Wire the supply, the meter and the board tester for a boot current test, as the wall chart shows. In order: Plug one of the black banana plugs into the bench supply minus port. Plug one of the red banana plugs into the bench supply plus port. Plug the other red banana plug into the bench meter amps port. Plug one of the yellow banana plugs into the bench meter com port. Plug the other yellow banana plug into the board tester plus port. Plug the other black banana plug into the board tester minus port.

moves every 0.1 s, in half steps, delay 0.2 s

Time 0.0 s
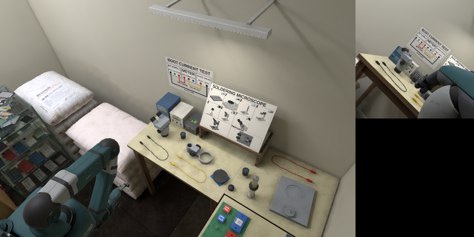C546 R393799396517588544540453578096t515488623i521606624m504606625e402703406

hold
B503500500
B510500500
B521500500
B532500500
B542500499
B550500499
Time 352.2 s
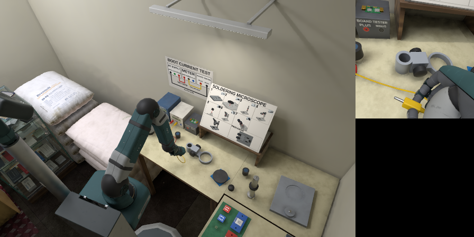C546 R467808467459589522590535526000t517535606i519555608m507545563e452667429

R500500500500502500500t504518491i504481485
R501500502500504503500
R503498503498508504500
R505498506500512506500
R508496509501516507500
R508498512499520508500
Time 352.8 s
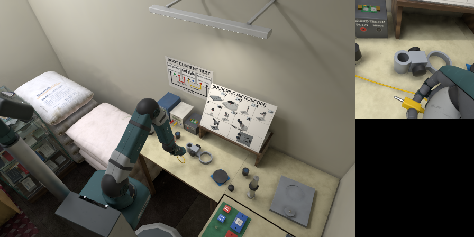C546 R467808468458588523590537522000t518534606i519554608m507545563e452667429

R509498516499522511500
R510498518499524511500
R509496519499526511500
R508496522499526511500
R510498526499526511500
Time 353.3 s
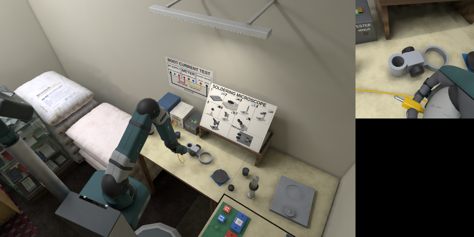C546 R469808472456584530589544507000t518534606i519554608m507545563e452667429

R511500530499526511500
R509500532499526511500
R509498535501526510500
R510498536501526510500
R512500538499526508500
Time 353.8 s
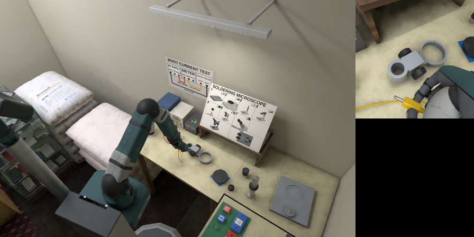C546 R471807480456580542582554483000t518534606i519554608m507545563e451669431

R512502538499526508500
R511502540501526507500
R511502540501526507500
R510504542501526507500
R510508545501526507500
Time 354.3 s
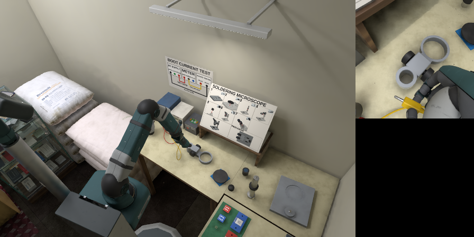C546 R474807491461576552572561465000t518534606i519554608m507545563e451673434

R508512546501524507500
R508514549501522507500
R508516549501518504500
R507516547501514504500
R505516546501510502500
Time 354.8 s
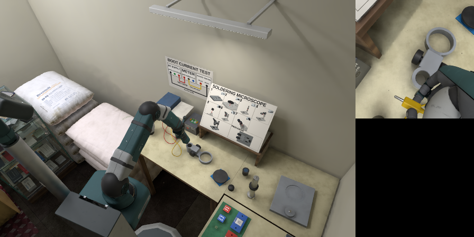C546 R477810503468574560558565451000t518534606i519554607m507545563e450680438

R505518546501506502500
R504522544501504502500
R503526543
R503526537
R502522530
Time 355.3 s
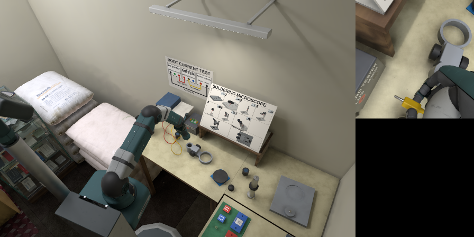C546 R479815515471573562553566447000t518534606i519554607m507545563e450690443

R501516520
R501510513
R501504507
R500502503
hold
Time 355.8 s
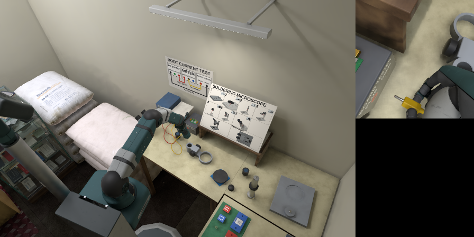C546 R479819522471572563553567448000t518534606i519554607m507545563e449699446

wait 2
R501502502
R501504504502498499500
R501508507502496499500
R502508509502496499500
R501512510502496499500
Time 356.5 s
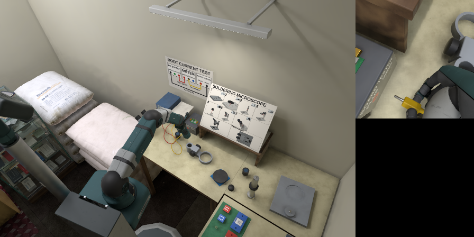C546 R479820522471572563553567448000t518534606i519554607m507545563e449701446

R501514510502496499500
R501514513503496497500
R502514511502496499500
R502514514
R502510514
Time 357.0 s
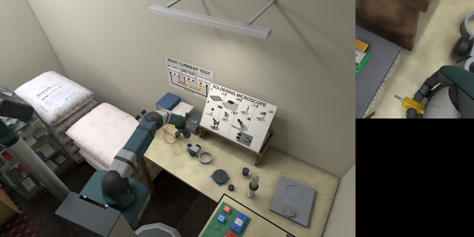C546 R479823525470572563556567451000t519534606i519554607m507545563e449705447

R502510511
R501506510502500499500
R501506507
R500504506
hold
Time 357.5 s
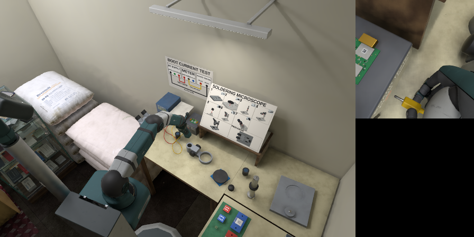C546 R480826528469572562557567452000t519534606i519554607m507545563e449711447

hold
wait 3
R501498502500500500500
hold
R501498502
R500498503
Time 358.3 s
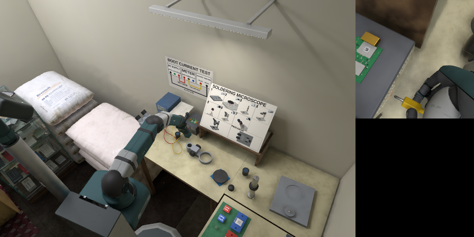C546 R480826529469571563557567452000t519534606i519554607m507545563e449712448

hold
R500498500
hold
R501500502
R503500503
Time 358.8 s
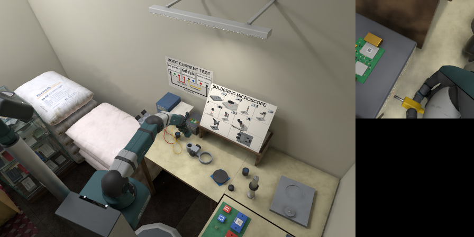C546 R480826530469572563557567452000t518534606i519554607m507545563e449712448

R503500503
R504500505
hold
R503500503
R503500503
